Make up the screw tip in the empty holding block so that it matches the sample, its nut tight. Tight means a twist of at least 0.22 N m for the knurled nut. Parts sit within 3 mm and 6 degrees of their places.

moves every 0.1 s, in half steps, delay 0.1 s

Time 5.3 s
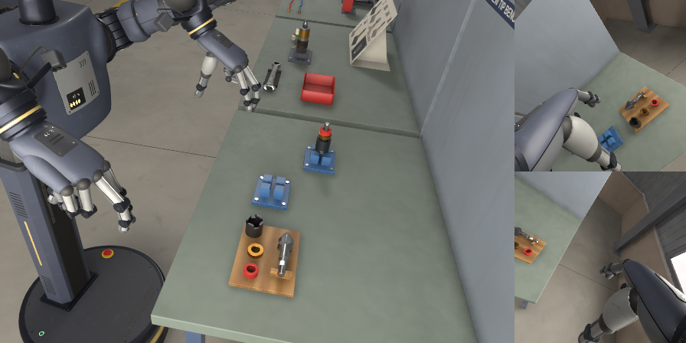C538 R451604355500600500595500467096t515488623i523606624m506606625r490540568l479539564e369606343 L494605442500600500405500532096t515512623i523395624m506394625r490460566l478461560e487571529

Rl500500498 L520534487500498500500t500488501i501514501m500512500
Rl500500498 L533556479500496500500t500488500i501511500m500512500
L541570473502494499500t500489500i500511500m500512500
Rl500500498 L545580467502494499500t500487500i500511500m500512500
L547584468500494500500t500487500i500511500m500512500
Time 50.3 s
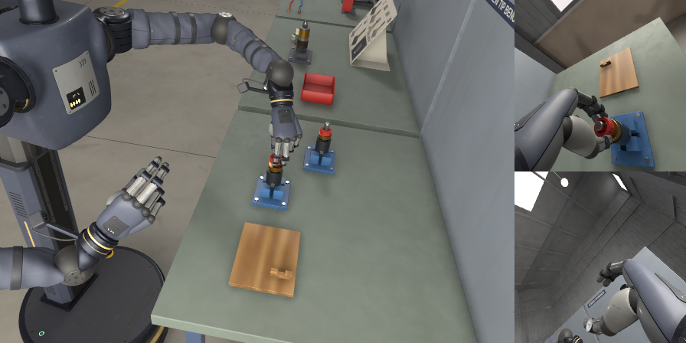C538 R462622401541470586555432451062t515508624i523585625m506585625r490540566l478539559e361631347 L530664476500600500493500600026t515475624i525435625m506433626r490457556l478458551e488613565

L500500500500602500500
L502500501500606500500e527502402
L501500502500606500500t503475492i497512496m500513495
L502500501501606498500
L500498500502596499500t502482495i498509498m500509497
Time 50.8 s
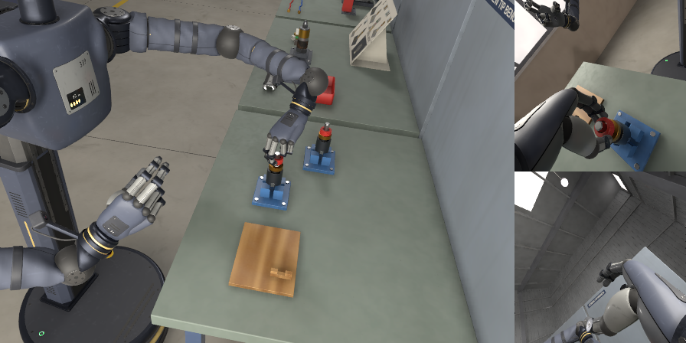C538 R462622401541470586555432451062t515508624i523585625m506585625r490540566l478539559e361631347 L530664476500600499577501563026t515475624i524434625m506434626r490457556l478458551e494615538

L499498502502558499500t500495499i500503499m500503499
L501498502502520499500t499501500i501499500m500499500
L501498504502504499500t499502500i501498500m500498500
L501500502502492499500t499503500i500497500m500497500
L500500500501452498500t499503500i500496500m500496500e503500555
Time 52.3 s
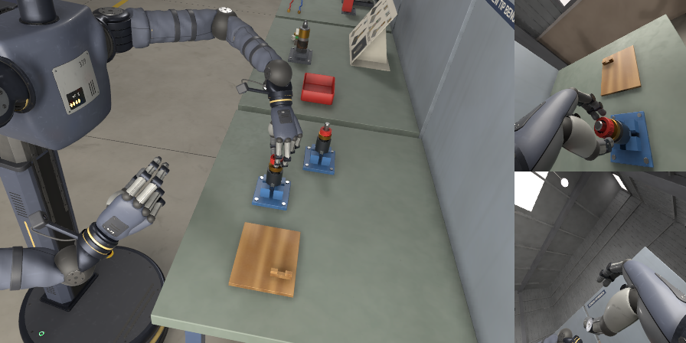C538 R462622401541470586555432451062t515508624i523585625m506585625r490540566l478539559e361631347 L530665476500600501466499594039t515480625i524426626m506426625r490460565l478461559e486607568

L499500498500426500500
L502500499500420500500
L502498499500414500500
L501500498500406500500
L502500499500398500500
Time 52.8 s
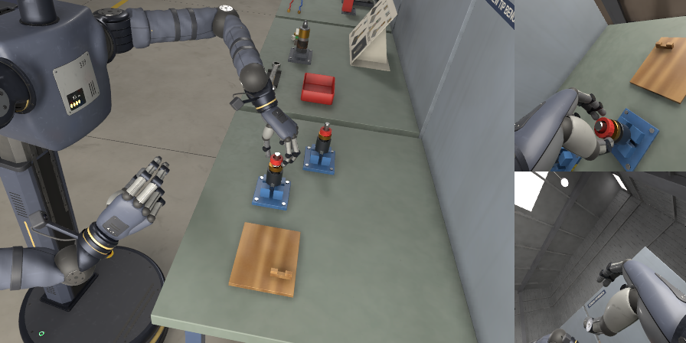C538 R462622401541470586555432451062t515508624i523585625m506585625r490540566l478539559e361631347 L530664475500600500408500540039t515480625i524426626m506426625r490460566l478461559e489607562

L502500499500394500500
L502500499502402501500t500495500i500505500m500504500e523500413
L501500498504438501500
L500500500504476501500t500495500i500506500m500504500
L499502502502494501500t500496500m500504500
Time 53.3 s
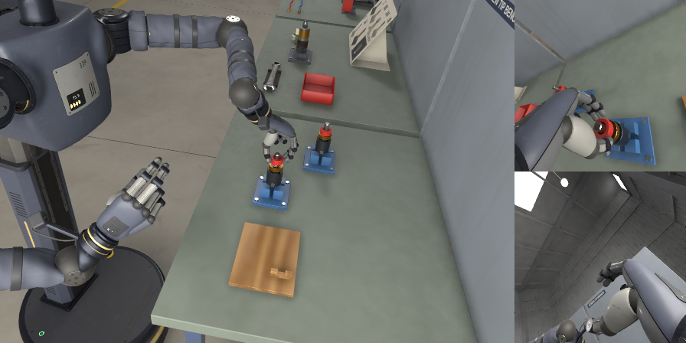C538 R462622401541470586555433451062t515508624i523585625m506585625r490540566l478539559e361632347 L530664475500600499406500467032t515477625i524430626m506429625r490460566l478461559e493608547

L499500502500498500500t500494498i500503499m500502499
Lt501483496i499507498m500506498r500500498l501499498
L500500500500506500500t502476492i499510497m500510496r500500497
L498500499500544500500t502479494m500509497r500500497l501499497
L498500501500584500500i499511497m500511497r500500497
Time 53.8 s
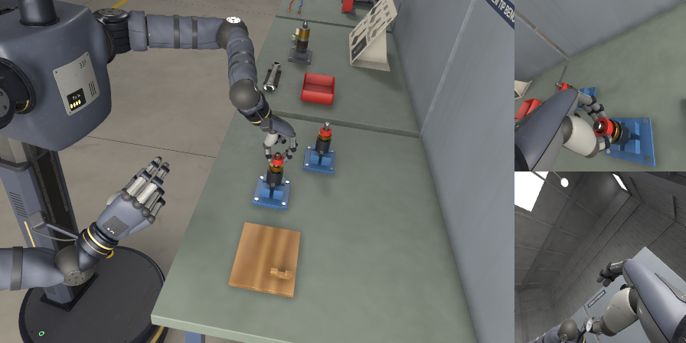C538 R462622401541470586555433451062t515508624i523585625m506585625r490540566l478539559e361632347 L530664475500600500405500470026t515472624i524433625m506431625r490460564l479460558e493608549

L499500504500602500500t501482495i498510497m500510497r500500497l500500498e477492585
L499500504500604500500t500483495i498509498m500509497r500500497l500500498
L498500501500598500500t500484496i499508498m500508498r500500497l500500498
Re500498500 L498502499498590499500t499486496i499507498m500507498l500499498e480490546
L499502502498582501500t499487496r500499497l500499498
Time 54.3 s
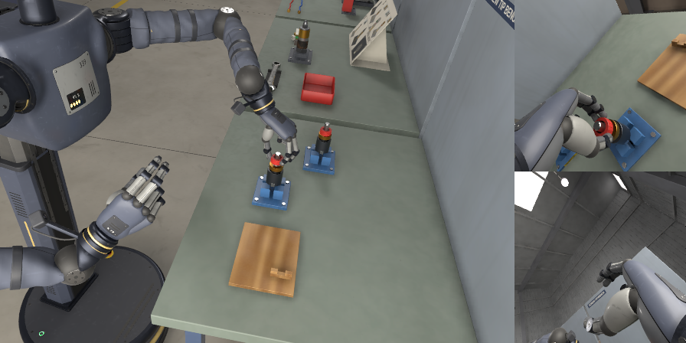C538 R462622401541470586555432451062t515508624i523585625m506585625r490540566l478539559e361631347 L529664475500600501418499557026t516473624i524433625m506431625r490460559l479460554e487606567

L501500504498576501500t499487497i499506499m500506498l500499498
L501500502498574499500t499487497l500499498
L501500502498574499500r499499499
L500502500499576502500e511512478
L500502500499578502500t499488497m500505498r500498499
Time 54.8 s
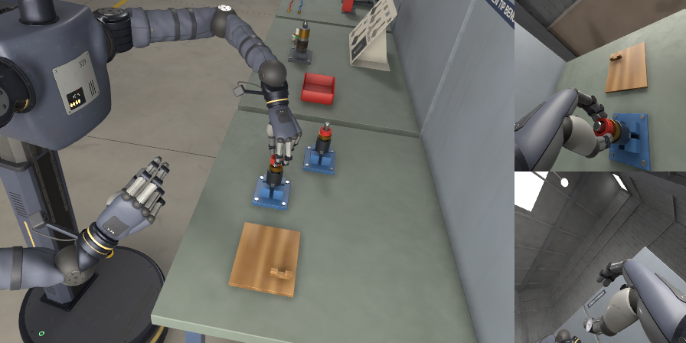C538 R462622401541470586555432451062t515508624i523585625m506585625r490540566l478539559e361631347 L529664476500600500475500597026t516474624i524433625m506431625r490458556l478458551e487608567

L502502501500586500500t499489497i499505498
L501502502500598500500i499505499
L501502502499604502500m500505499e527510410
L502502501499606502500t499486496i499506498m500506498
L502500499502606501500i499507498m500507498
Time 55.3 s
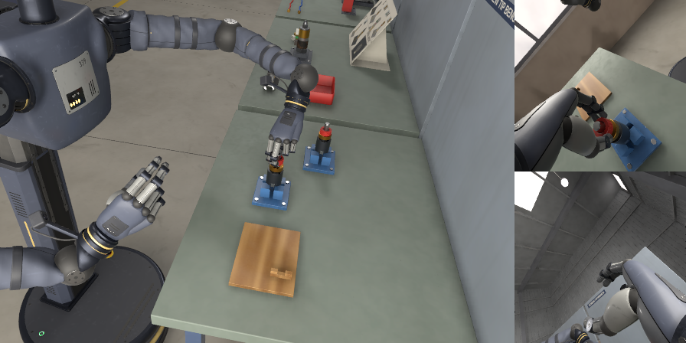C538 R462622401541470586555432451062t515508624i523585625m506585625r490540566l478539559e361631347 L530665476500600499558500581027t516473624i524433625m506431625r490457556l478458551e493613547

L500502500502604501500t499488497i499506498m500506498
L498500499502572501500t499495499i500502500m500502500
L498500499502530501500t500501500i500499500m500499500
Lt500502500i500498500m500498500
L501500502502498501500t500503500i500497500m500497500
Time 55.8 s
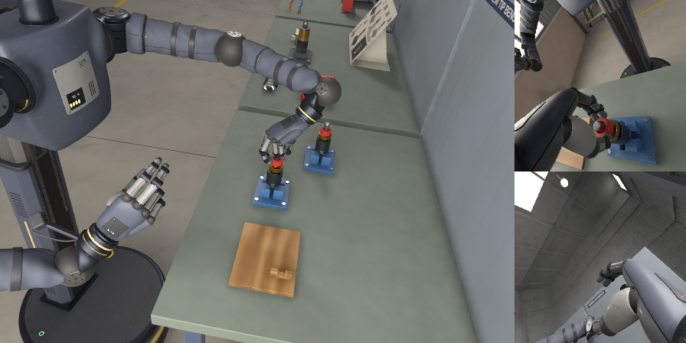C538 R462622401541470586555433451062t515508624i523585625m506585625r490540566l478539559e361631347 L530665476500600499595500532029t516475624i524432625m506430625r490457556l478458551e495613529

L500500500502466501500t500504500i500496500m500496500e499496537
L499500498500422500500
L498500501500400500500i500497500m500499500r500501501l500501501
L497498503498394499500t499501500r500501502l500500503e482500618
L498498501498392499500t499501500r500502506l501502505
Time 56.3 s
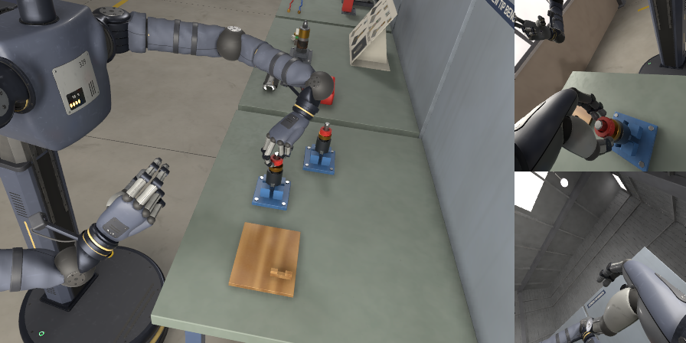C538 R462622400541470586555433451062t515508624i523585625m506585625r490540566l478539559e361631347 L530665476500600501570499571037t516479624i524428625m506426625r490457556l478458551e494613544

L499498498498394499500r500501504l500501503
L499498496498404499500r500503504l501502503e474466574
L499498496498416499500r500502503l501501503
L499498498498422499500r500501503l501501503
L498498499498428499500
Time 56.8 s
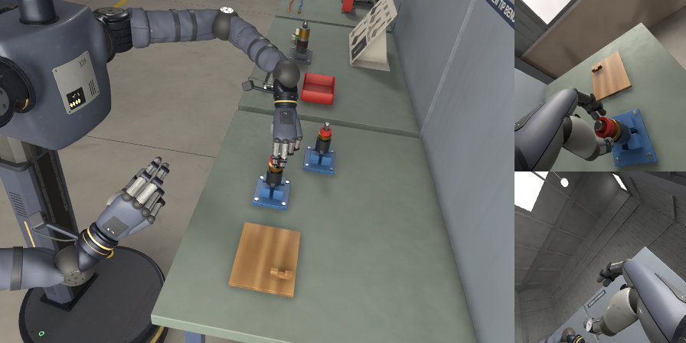C538 R462622401541470586555433451062t515508624i523585625m506585625r490540566l478539559e361631347 L530665476500600501485499599038t515480624i524427625m506426625r491461563l479461557e487607566

L500498500498430499500r500499501l500500501
L499500498500430500500r500499501l500500501e499502502
L501500498500424500500r500499501e507526490
L502500499500416500500r499500501
L503500497500408500500
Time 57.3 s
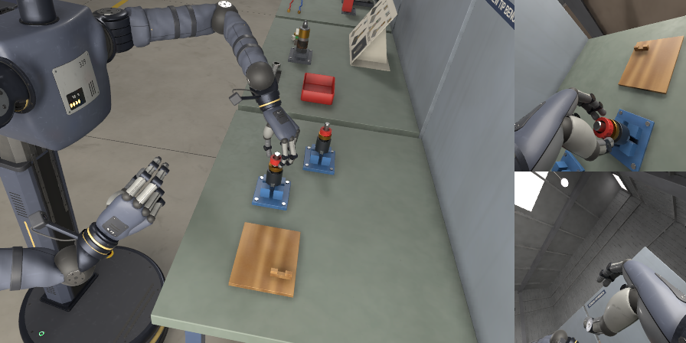C538 R462622401541470586555432451062t515508624i523585625m506585625r490540566l478539559e362631347 L529665476499600500421499561038t515480624i524427625m506426625r491460565l479461559e487606566

L503500497501400498500r500500501e526500435
L502500499501396498500
L502500499502394501500
L502500501502416501500t500495500i500505500m500504500e519502422
L499500502502458501500
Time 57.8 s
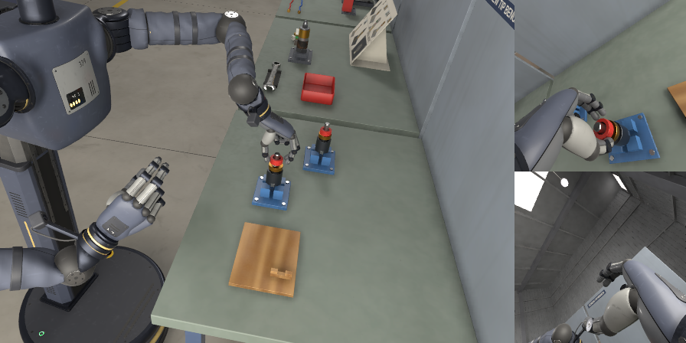C538 R462622401541470586555432451062t515508624i523585625m506585625r490540566l478539559e361631347 L530665475500600499402500481038t515480624i524427625m506426625r490460566l479461560e493607551

Li500505500m500505500
Lt500499500i500501500m500502500
Lt500488497i499505499m500505498r500500499l500500499
Lt502476492i499511497m500510496r500500497l500500497
Lt502471490i498513496m500513495l501500497
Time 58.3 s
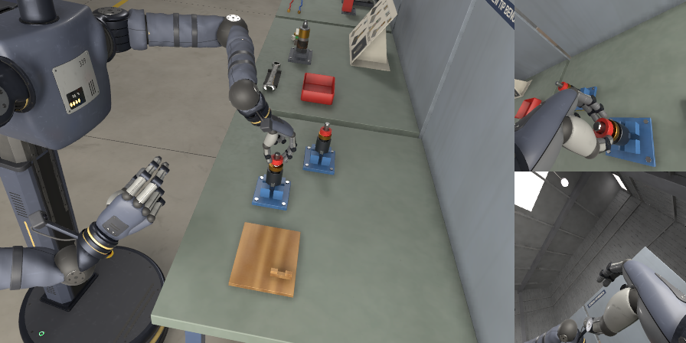C538 R462622401541470586555432451062t515508624i523585625m506585625r490540566l478539559e361631347 L530665475500600500407500464027t516474624i523433625m506431625r490460566l479461559e494607546

L500500500500524500500t502478493i499510497m500511496r500500497l501499497
L498500499500566500500t501484496i499507498m500510497r500500497l501499497
L498500501500594500500t500484496r500500497
L497500503500604500500t500483495i499508498r500500497l500500498e475494586
L499500504500602500500t500482495r500500497l500500498
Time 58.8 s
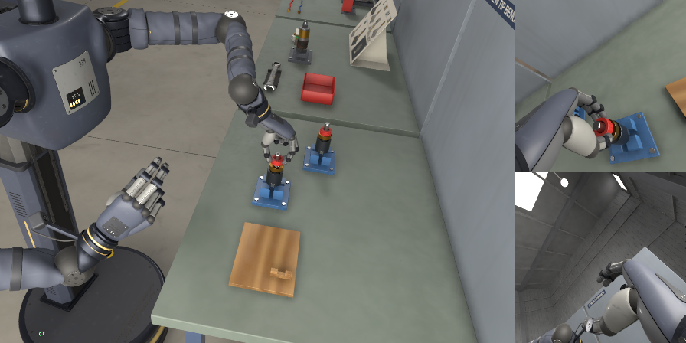C538 R462622401541470586555432451062t515508624i523585625m506585625r490540566l478539559e361631347 L530665475500600500400500504026t517473624i524434625m506431625r491460561l479460555e491607556

Re500502500 L499502502500592500500e477490556
L499502502498584501500t499484495i499507498m500509497r499499498l500499498
Re500502500 L499500502498578501500e489494524
L501500502498574499500t499485496i499506499m500508498
L501500502498574499500r500499499l500499499
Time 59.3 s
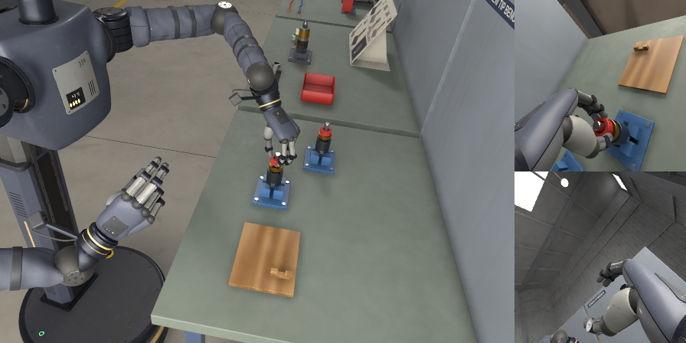C538 R462622401541470586555432451062t515508624i523585625m506585625r490540566l478539559e361631347 L529665475500600501437499578025t517473624i524434625m506431625r490459557l479459552e486605568

L499500502498574501500i498507498e508516488
L500502500499574502500r500499499
L502502501500580500500
L501502502500592500500t498486496i499506498r500498499
L501502502500600500500e528518421
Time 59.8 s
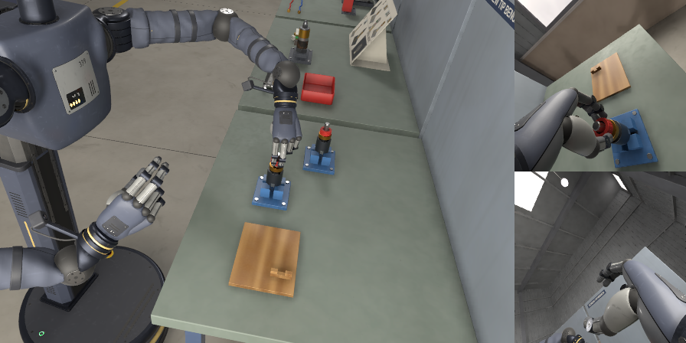C538 R462622401541470586555432451062t515508624i523585625m506585625r490540566l478539559e361631347 L529665476501600500512499599026t517473624i523434625m506431625r490458556l478458551e489611561

L502502501500604500500
L502502501500606500500t499484496m500508497
L500502500502606501500e518496376
L500500500502594501500t499489497i499504499m500506498
L501500498502556501500t500497499i500501500m500501500
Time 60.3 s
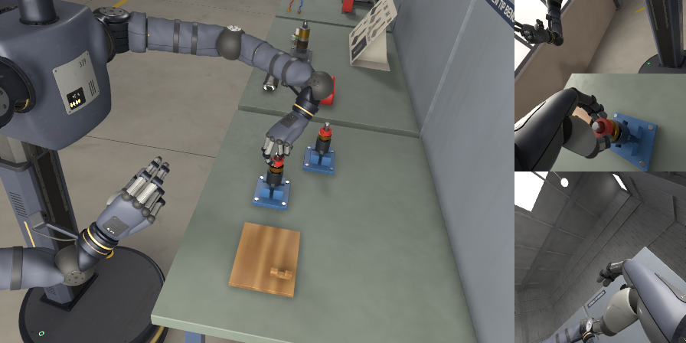C538 R462622401541470586555432451062t515508624i523585625m506585625r490540566l478539559e361631347 L530665476500600499584500554026t516474624i524434624m506432625r490457556l478458551e494612538

Lt500501500i500499500m500499500
L499500502502504499500t500502500i500498500m500497500
L501500502502488499500t499503500i500496500m500496500
L500502500502448501500
L500502500500412500500t500502500e494504605
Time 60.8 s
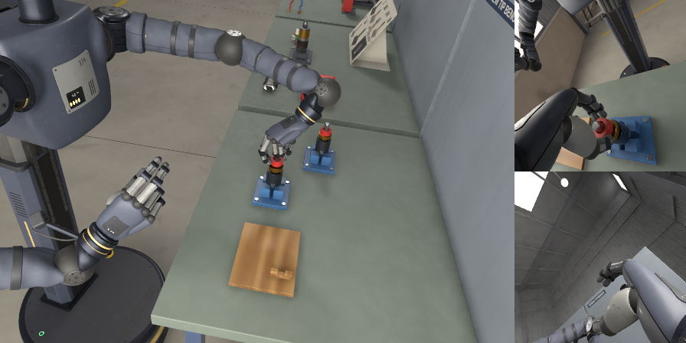C538 R462622401541470586555433451062t515508624i523585625m506585625r490540566l478539559e361631347 L530665476500600500592500540033t516477624i524430625m506428625r490457556l478458551e495613534

L498500501500396500500t500502500i500499500r500501502l500501501
L497496503498394499500i500498500
L498498501498394499500r500502506l501502505e474488603
L499498498498396499500t499501500r500501504
L497498495498408499500r500503504l500501503e478462562
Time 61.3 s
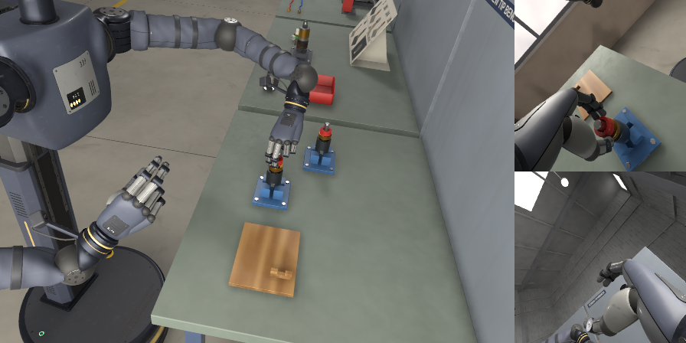C538 R462622401541470587555432451062t515508624i523585625m506585625r490540566l478539559e361631347 L530665476500600501529499596037t516479624i524428625m506427625r490458559l478460553e490612558

L499498498498420499500r500502503l500500502
L501498498498426499500i500499500r500501503e489458524
L499500498498430499500l501500502
L498500499498432499500e496486505
L498502499500430500500r500499501l500500502e499518502
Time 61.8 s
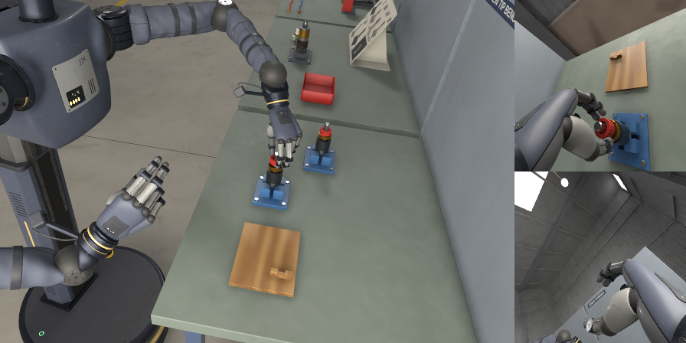C538 R462622401541470586555432451062t515508624i523585625m506585625r490540566l478539559e361631347 L529665475500600500450500586038t515480624i524427625m506427625r490461564l479461557e486601568

Re502498499 L502500499500420500500r500499501e508548488
L503498497500412500500
L504498499500404500500r500500501
L502500499500398500500
L503500497502396499500
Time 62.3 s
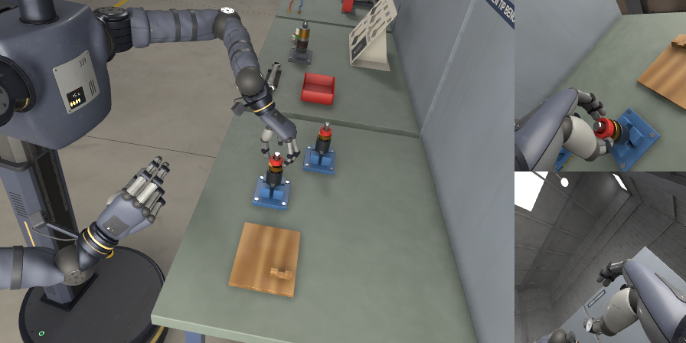C538 R462622401541470586555432451062t515508624i523585625m506585625r490540566l478539559e362631347 L530665475500600499403500523038t515480624i524426625m506427625r490460566l478461559e490608559

L502502499502400501500t500498500i500502500m500503500e524500411
L500500500502432501500t500496500i500504500m500505500
L499498502502472501500m500505500
L499500502502492501500t500496500i500503500m500504500
Lt500501500i500503500m500501500
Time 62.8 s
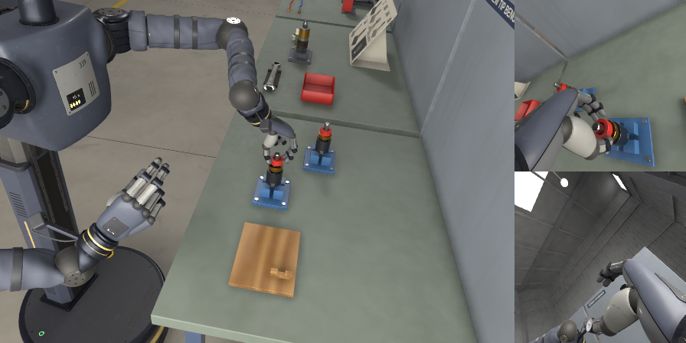C538 R462622401541470586555433451062t515508624i523585625m506585625r490540566l478539559e362631347 L530665475500600500407500464031t515477624i524430625m506431625r490460566l478461559e494609546

Li500503501
L498502499502504501500t501489498i499503500m500506498r500500499
L498502499500540500500t502476493i499508497m499512495r500500497l501500498
L498500501499580502500t503469489i498512495m499516493e485490573
L498500506499600502500t501474491i499510497m500515494r500500497l501499497
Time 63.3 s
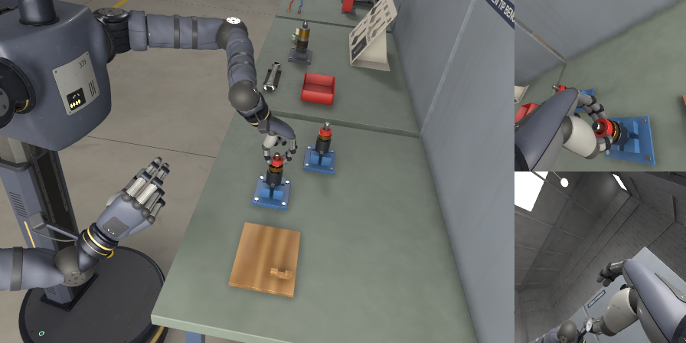C538 R462622400541470586555433451062t515508624i523585625m506585625r490540566l478539559e362631347 L530665474500600500401500484025t517473624i523435624m506432625r490460564l479461558e492608553

L499500504498606499500t499476492m500516494r500500497
L498500501498600499500t498477493i499509498m500515495r500500497l500500498e476494568
Re500496500 L498500501498590499500t498479494i499507498m500513496r500500497l500500498e480482548
L499500502498582499500t497482495i499505499m500511497r500500497l500500498
L501500502498578499500t497485496i499504499m500510497l500499498
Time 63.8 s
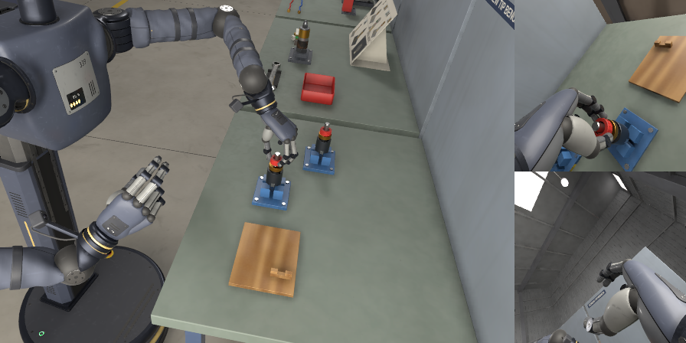C538 R462622401541470586555432451062t515508624i523585625m506585625r490540566l478539559e362631347 L529665475500600501426499567025t517473624i523435624m506432625r491460560l479460554e486606568

L501500502498574499500t497487496i500503499m500509497r499499498l500499498
L503500503498574499500t497489497i500502499m500508497l500499498
Re502500501 L501500502500576500500t497490497m500509497r500499498e508514481
L502500501499576502500t498488497m500510496r500499499l500499499
L502500501499584502500t498486496i499504499m500511496
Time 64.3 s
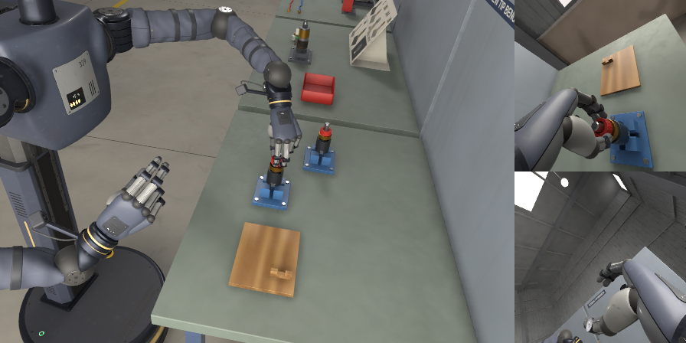C538 R462622401541470586555432451062t515508624i523585625m506585625r490540566l478539559e362631347 L529665476501600501488499599026t516474624i524434624m506431625r490459557l478459552e488610565

L501500502500596500500t498485496m500512496r500498499e524524432
L502500501500604500500t498484496
L500500500499606502500e528502391
L500500500499606502500
L502500501502606501500t498486496m500510496
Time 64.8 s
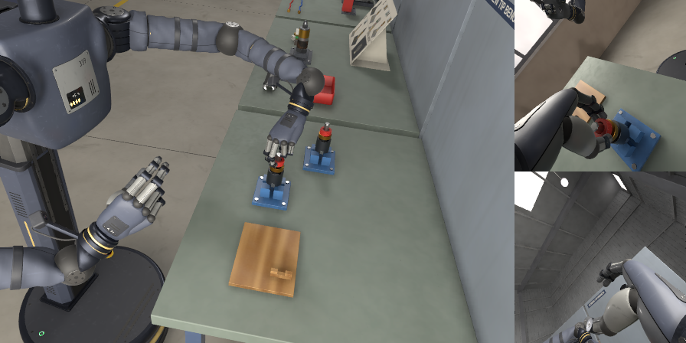C538 R462622401541470586555433451062t515508624i523585625m506585625r490540566l478539559e362631347 L530665476500600499565500576025t515474624i523435624m506432625r490457556l478458551e493613547

L500500500502576501500t499494499i500501500m500505499
L498500499502532501500t500501500i500499500m500499500
L499500502502508499500t500502500i500498500m500498500
Lt500502500i500497500m500497500
L500500500500470500500t500503500i500496500m500497500
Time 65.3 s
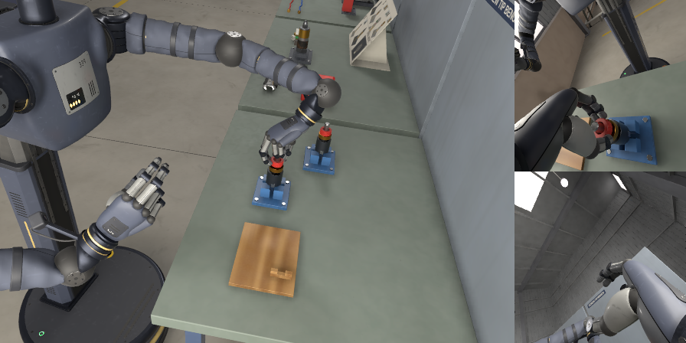C538 R462622401541470586555432451062t515508624i523585625m506585625r490540566l478539559e362631347 L530665476500600500595500532030t516476624i523433624m506430626r490457556l478458551e495613529

L499500498500426500500e497504587
L499500502500400500500
L499500504500394500500e479498621
L498498501498392499500
L497498497498394499500m500499500r500501501l500501501e472484596
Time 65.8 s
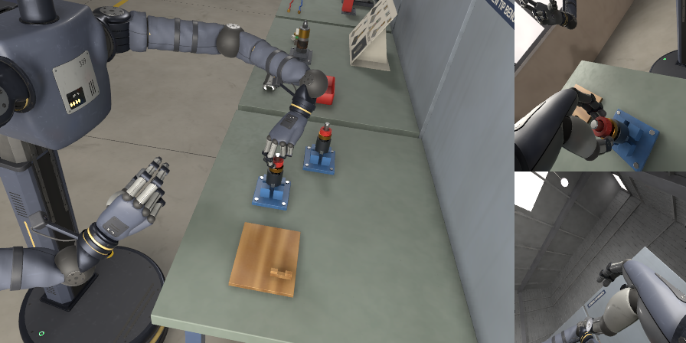C538 R462622401541470586555432451062t515508624i523585625m506585625r490540566l478539559e362631347 L530666476501600501556499583035t516478624i523429624m506427626r490457556l478458551e492613550

L497498495498404501500t499501500i500499501r500501502l500500503e474466574
L499498496496416501500i500498501r500502506l501502505
L501498498498424499500r500500504l500501503
L500498500498430499500t500501500i500499500r500501503l501502503e490464520
L498500499500432500500i500499500r500500502l501501503
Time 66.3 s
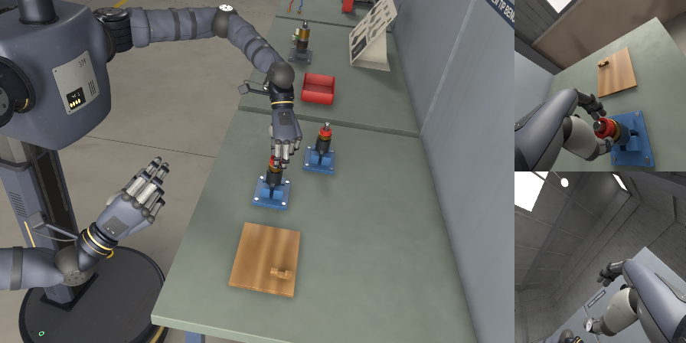C538 R462622401541470586555432451062t515508624i523585625m506585625r490540566l478539559e362631347 L530666475500600501467500595037t515479624i523428625m506426626r490459561l478460556e486604568

L499500498500432500500l501501503e500500500
L499500498500426500500r500500502l500500502e506532495
L502500499500416500500r500500502
L504498499501408498500l500500501
L502500499501402498500r500500502e524502438
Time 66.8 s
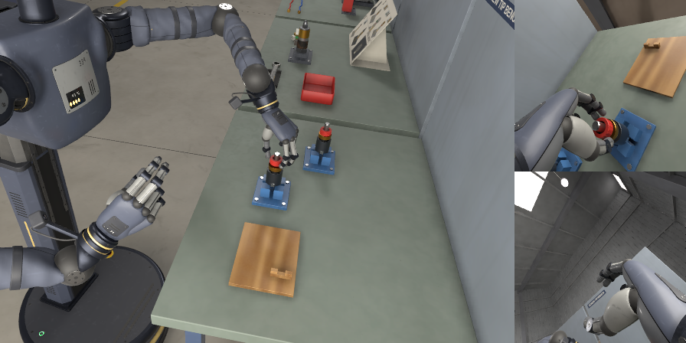C538 R462622401541470586555432451062t515508624i523585625m506585625r490540566l478539559e362630347 L530666475500600500413500550038t515480624i523427625m506426626r490459564l479461559e488606564

L503500497500396500500
L504500499502394501500r500501501e528500410
L502500501502410501500t500496500i500505500m500506500
L500498500502450501500
L498500501502484501500t500496500i500505500m500506500
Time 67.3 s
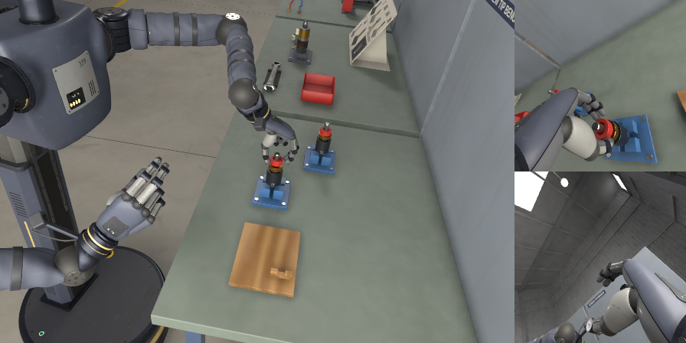C538 R462622401541470586555433451062t515508624i523585625m506585625r490540566l478539559e362631347 L530665475500600499406500466033t515478624i523430625m506429626r491460566l479461559e494607546

Lt500496500i500503500
Lt500491498i500504499m500505498l500500499
Lt501480494i499509497m500511495r500500497l500500498
Lt502475492i499511497m500514494l501500497
L500500500500516500500t501483495i499507498m500511496r500500497
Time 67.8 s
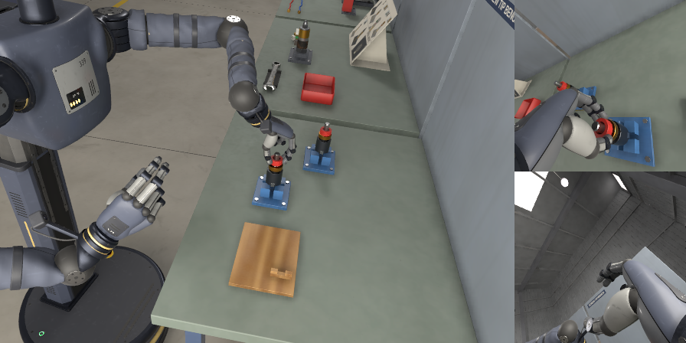C538 R462622401541470586555433451062t515508624i523585625m506585625r490540566l478539559e362631347 L530666475500600500407500464025t516474624i524435625m506432625r491460564l479461558e494607545

L500500500500556500500t500488497i499503499m500509497r500500497l501499497
L498500501500590500500t499489497m500508497e483492578
L497500503500604500500t499488497r500500497l500500498
L497500503500602500500t499487497i499505499m500509497r499500497l500500498
Re500502500 L499500502500594500500t499485496l500500498e476490560
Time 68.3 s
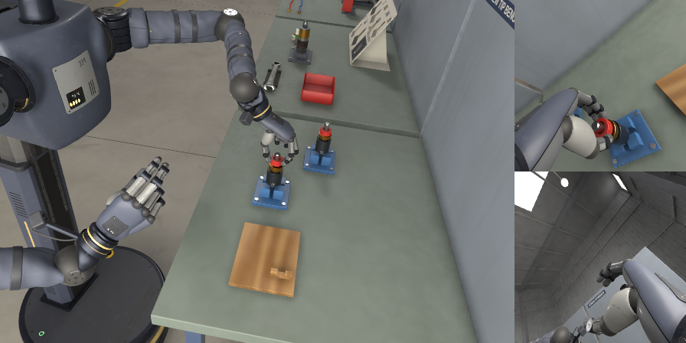C538 R462622401541470586555432451062t515508624i523585625m506585625r490540566l478539559e362631347 L530666475500600501404500529026t516474624i523434625m506432625r491460560l479460554e489606563

L499500502498586501500r500499498l500499498
Re498500499 L499500502498578501500e488490528
L501500502498574499500i500505499r500499499l500499499
L501498502498572499500
L501500502498572501500t499487497r499499499l500499499
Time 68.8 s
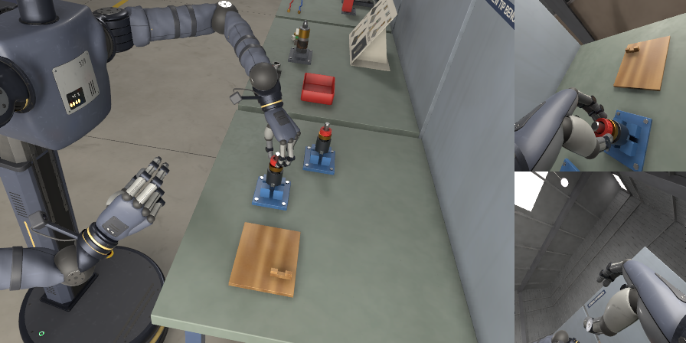C538 R462622401541470586555432451062t515508624i523585625m506585625r490540566l478539559e362631347 L529666475500600501451499587026t516474624i524435625m507432625r490459557l479459552e486605569

L501500502499574502500i499504499e510518480
L499500502500576500500t498488497r500499499
R500500500 L500500500500584500500i499503499m499508497r500498499
L500500500500594500500t498489497
L502500501499602502500e527516408
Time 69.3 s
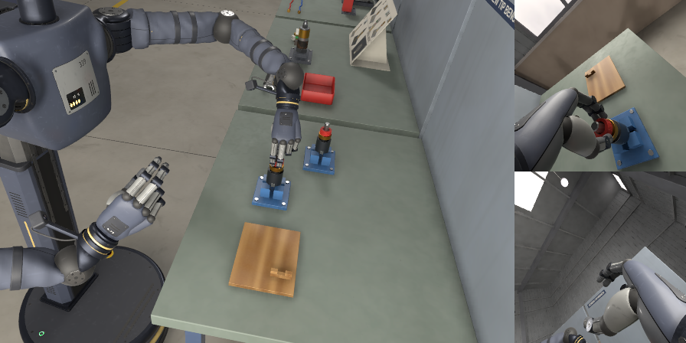C538 R462622401541470586555432451062t515508624i523585625m506585625r490540566l478539559e362631347 L529666476501600501514499599026t516474624i523435625m506432625r490458556l478458551e489610562

L502500501499606502500t498488497i500504499
L502500501500606500500t498487496m500509497
L500500500500604500500t499487497i500505499e510490380
L500498500502570501500t500495499i499502500m500504499
L501498498502530499500t500501500i499499500m500499500
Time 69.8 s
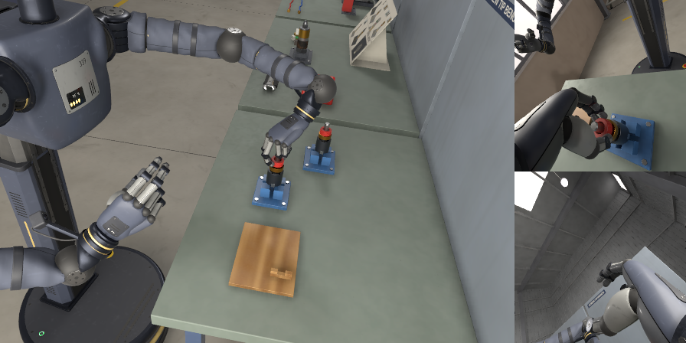C538 R462622401541470586555433451062t515508624i523585625m506585625r490540566l478539559e362631347 L530666476500600498592501538026t516474624i524435625m506432625r490457556l478458551e495612531

L500500500502508499500t500502500i500497500m500498500
L499500502502498501500t499503500i500496500m500497500
L499500502502464501500t499503500i500496500m500496500
L498500499501424498500
L498500501500400500500i500498500e488500619
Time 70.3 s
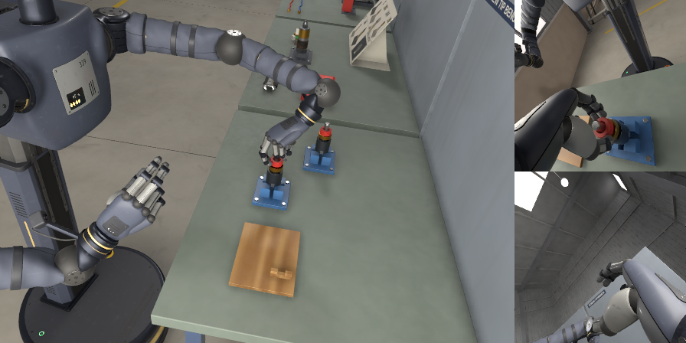C538 R462622401541470586555433451062t515508624i523585625m506585625r490540566l478539559e362631347 L530666476500600500591500542033t516478624i523431625m505428626r490457556l478458551e495612532

L499498502498394499500i500498500r500501502l500501501
L498498501498394499500t499501500i500498500r500502506l501502505
L497498497498394499500r500501504l500502504
L499498496498404499500i500499501m501500500r500501506l501502504e478464569
L499498498496418499500r500501505l501502503
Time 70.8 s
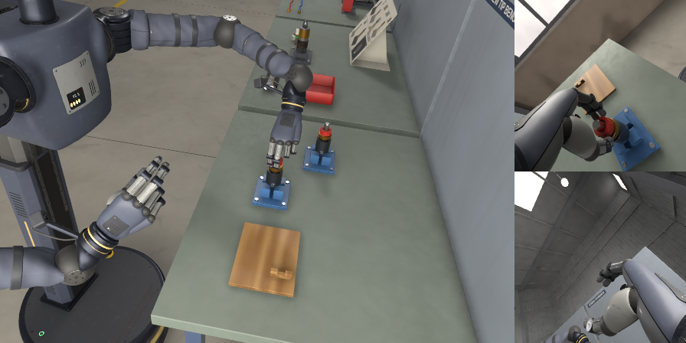C538 R462622401541470586555432451062t515508624i523585625m506585625r490540566l478539559e362631347 L529666476500600501509499600037t515479624i523428625m506426626r490459561l478460555e488608564

L498498499498426499500i500499500
L501500498498430499500l500500502e492458514
L501500498498432499500r500500501
L499500498499434502500e501494498
L499500498499428502500l500499501e503524497
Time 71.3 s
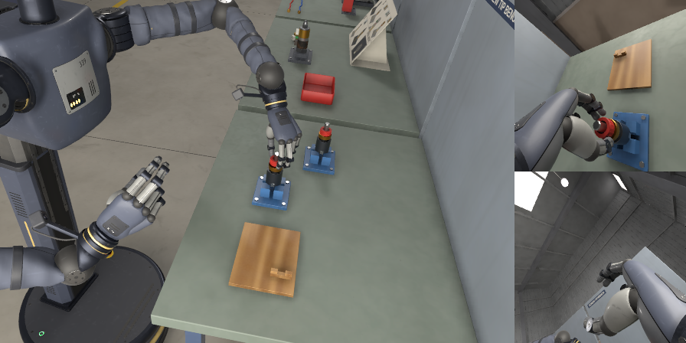C538 R462622401541470586555432451062t515508624i523585625m506585625r490540566l478539559e362631347 L529666476500600500444500583038t515479624i523426625m506427626r490460566l479462559e486600568

L502500499500418500500e511528483
L504498499501410498500
L504498499501402498500
L501502498502396501500e526500420
L503500497502394501500
